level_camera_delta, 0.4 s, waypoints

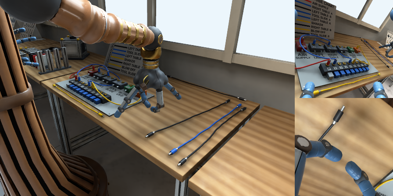R 11 414 744, 0 100 0, -52 -1 86, 16, tips 0 -18 163, 146 0 157, 0 18 163, -146 0 158. L -664 260 1171, 98 -2 19, 5 -95 -32, 195, tips 0 110 179, 110 0 179, 0 -109 179, -109 0 179. Camera 505, 0 44 90, 100 0 0

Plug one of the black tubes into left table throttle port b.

R526532466500490500499t500500500i499500500m500500500r500500500 L500500500500500500500t500501500i500500500m500500500r499500500
